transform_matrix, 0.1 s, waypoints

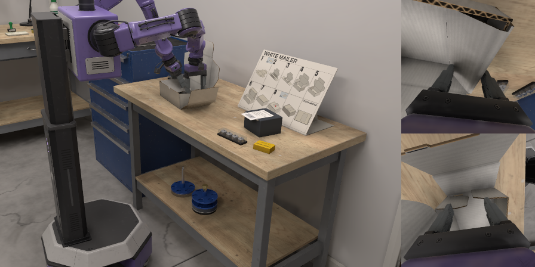R 514 -47 89, 1 1 -100, -100 -2 -1, 72. L 529 165 59, 43 0 -90, -3 100 -1, 64. Base. Camera -316 -1701 670, 42 81 -40, 89 -45 2
right matrix: 0.024 -1.000 0.013 0.514 -1.000 -0.024 0.007 -0.047 -0.006 -0.013 -1.000 0.089; gripper: 0.072
left matrix: -0.904 -0.033 0.426 0.529 -0.034 0.999 0.003 0.165 -0.426 -0.012 -0.905 0.059; gripper: 0.064
base: 0.000 0.000 0.000

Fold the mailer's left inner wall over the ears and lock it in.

right matrix: 0.024 -1.000 0.002 0.515 -1.000 -0.024 0.003 -0.048 -0.003 -0.002 -1.000 0.082
left matrix: -0.905 -0.032 0.423 0.530 -0.030 0.999 0.013 0.178 -0.423 -0.001 -0.906 0.034
base: 0.000 0.000 -0.001
